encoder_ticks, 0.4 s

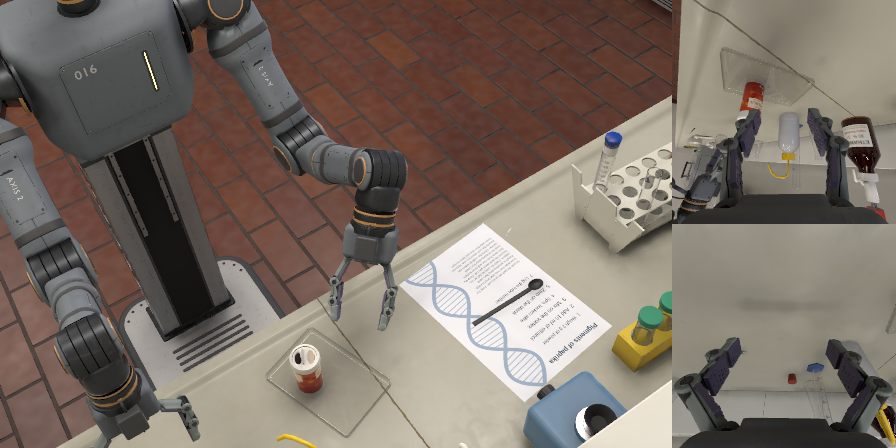R joints 44 0 82 0 -111 0, 642 -217 1016, 27 0 -96, 0 100 0, 106. L joints 28 8 99 37 -98 -33, 604 146 1005, 40 -48 -78, 73 68 -5, 64. Torso joints 739. Camera 1173 -160 2029, -56 28 -78, 53 84 -8
2553,2048,2984,2046,789,2047,106,2366,2139,3176,2469,930,1675,64,739

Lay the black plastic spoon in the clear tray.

2553,2048,2984,2045,789,2047,106,2345,2205,3198,2342,988,1991,33,739
